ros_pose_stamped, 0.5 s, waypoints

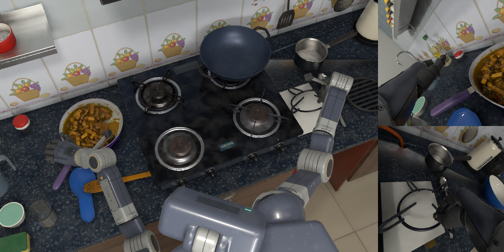R 516 -705 95, -5 10 -99, 71 -69 -11, 0, tips 22 40 124, 21 49 120, 5 45 116, -10 36 102, -21 42 97. L 633 275 128, 29 30 -91, -64 -65 -42, 0, tips 65 -96 80, 23 -81 105, 4 -84 111, -14 -78 106, -32 -69 91. Base. Camera -138 82 1351, 50 -18 -85, -37 -93 -2
right_pose: {position: {x: 0.5158, y: -0.7048, z: 0.0954}, orientation: {x: -0.920, y: -0.388, z: 0.003, w: 0.058}}
right_gripper: {position: 0.0000}
right_thumb: {thumb_x: 0.0218, thumb_y: 0.0404, thumb_z: 0.1240}
right_index: {index_x: 0.0206, index_y: 0.0494, index_z: 0.1201}
right_middle: {middle_x: 0.0048, middle_y: 0.0447, middle_z: 0.1160}
right_ring: {ring_x: -0.0097, ring_y: 0.0360, ring_z: 0.1021}
right_little: {little_x: -0.0213, little_y: 0.0415, little_z: 0.0974}
left_pose: {position: {x: 0.6328, y: 0.2750, z: 0.1283}, orientation: {x: -0.904, y: 0.370, z: -0.081, w: 0.200}}
left_gripper: {position: 0.0000}
left_thumb: {thumb_x: 0.0645, thumb_y: -0.0955, thumb_z: 0.0797}
left_index: {index_x: 0.0230, index_y: -0.0807, index_z: 0.1051}
left_middle: {middle_x: 0.0045, middle_y: -0.0844, middle_z: 0.1114}
left_ring: {ring_x: -0.0137, ring_y: -0.0785, ring_z: 0.1056}
left_little: {little_x: -0.0320, little_y: -0.0685, little_z: 0.0909}
base: {forward: 0.0000, left: 0.0000, turn_left: 0.000}

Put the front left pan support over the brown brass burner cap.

right_pose: {position: {x: 0.5083, y: -0.7037, z: 0.1207}, orientation: {x: -0.919, y: -0.390, z: -0.032, w: 0.054}}
right_thumb: {thumb_x: 0.0229, thumb_y: 0.0553, thumb_z: 0.1183}
right_index: {index_x: 0.0200, index_y: 0.0396, index_z: 0.1152}
right_middle: {middle_x: 0.0049, middle_y: 0.0447, middle_z: 0.1159}
right_ring: {ring_x: -0.0092, ring_y: 0.0357, ring_z: 0.1022}
right_little: {little_x: -0.0211, little_y: 0.0414, little_z: 0.0974}
left_pose: {position: {x: 0.6326, y: 0.2750, z: 0.1284}, orientation: {x: -0.903, y: 0.371, z: -0.082, w: 0.201}}
left_thumb: {thumb_x: 0.0640, thumb_y: -0.0963, thumb_z: 0.0796}
left_index: {index_x: 0.0229, index_y: -0.0806, index_z: 0.1051}
left_middle: {middle_x: 0.0044, middle_y: -0.0845, middle_z: 0.1113}
left_ring: {ring_x: -0.0137, ring_y: -0.0783, ring_z: 0.1056}
left_little: {little_x: -0.0314, little_y: -0.0690, little_z: 0.0917}
base: {forward: -0.0001, left: 0.0000, turn_left: 0.000}
